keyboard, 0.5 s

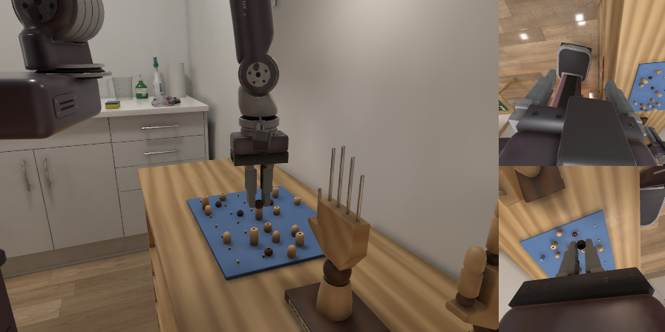R 16 248 566, 0 100 0, -98 0 -20, 16. L -470 118 868, 0 100 0, 100 0 8, 94. Base. Camera 394, 0 31 95, 100 0 0

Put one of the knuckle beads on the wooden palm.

R> d66 r66 s49 e8 x16
